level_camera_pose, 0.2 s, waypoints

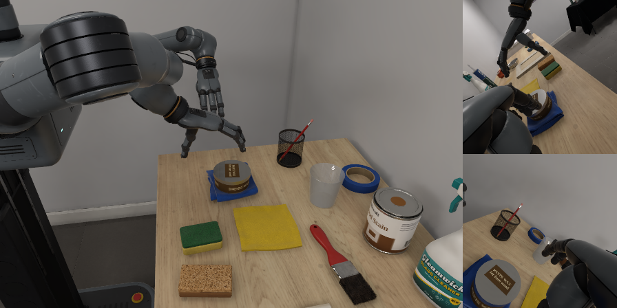R -48 470 727, 15 99 3, 97 -16 16, 96, tips 17 -25 116, 30 118 116, 6 119 118, -19 119 114. L -79 491 971, 1 99 -10, -24 10 96, 96, tips 17 13 122, 29 -105 124, 6 -107 125, -18 -107 121. Camera 642, 0 55 83, 100 0 0
R488617432515599503597484516096t500500500i500500500m500500500r500500500 L480623493501599490476510596096t500500500i500500500m500500500r500500500

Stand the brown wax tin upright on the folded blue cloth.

R486616429515599502598485516096m500499501r500499500 Lt500500501i500498499m500499500
